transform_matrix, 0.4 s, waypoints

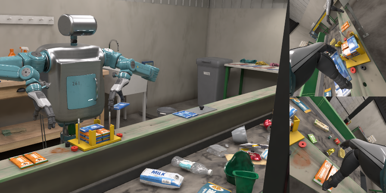R 432 -407 150, 2 -9 -100, 100 0 2, 96, tips 15 -26 115, 21 120 115, 4 120 117. L 438 0 164, 9 1 -100, -34 94 -2, 96, tips 15 19 119, 21 -112 121, 4 -111 123. Base. Camera 1644 -1040 593, -68 70 -23, 71 70 3
right matrix: 0.002 1.000 0.018 0.432 0.996 -0.001 -0.089 -0.407 -0.089 0.018 -0.996 0.150; gripper: 0.096; thumb: 0.015 -0.026 0.115; index: 0.021 0.120 0.115; middle: 0.004 0.120 0.117
left matrix: -0.936 -0.340 0.093 0.438 -0.340 0.940 0.008 0.000 -0.090 -0.024 -0.996 0.164; gripper: 0.096; thumb: 0.015 0.019 0.119; index: 0.021 -0.112 0.121; middle: 0.004 -0.111 0.123
base: 0.000 0.000 0.000

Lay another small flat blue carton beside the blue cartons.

right matrix: 0.000 1.000 0.015 0.432 0.996 0.001 -0.090 -0.407 -0.090 0.015 -0.996 0.150; index: 0.021 0.120 0.116
left matrix: -0.781 -0.619 0.078 0.432 -0.618 0.785 0.043 0.120 -0.088 -0.014 -0.996 0.144; thumb: 0.015 0.015 0.120; index: 0.021 -0.105 0.124; middle: 0.004 -0.109 0.124
